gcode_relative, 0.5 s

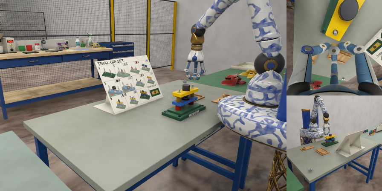R 426 -25 180, 0 -1 -100, 100 -6 0, 25, tips 0 -21 145, 18 10 145, -18 10 145. Base. Camera -200 1027 442, 66 -69 -30, -72 -70 1

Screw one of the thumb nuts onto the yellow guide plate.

G91 G1 X-9.8 Y25.3 Z-10.0 A0.1 B0.0 C-0.3 S10.3
